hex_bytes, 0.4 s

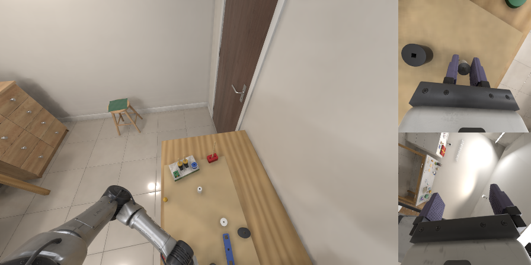R 83 -155 -465, -81 20 -56, 15 -84 -52, 94. L -28 774 -133, 21 85 -49, -91 -1 -41, 26. Base. Head 25 51. Camera 833, 0 78 63, 100 0 0

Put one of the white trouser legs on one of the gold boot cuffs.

8008008008008008000008238037CF800800800CAB800800800800800
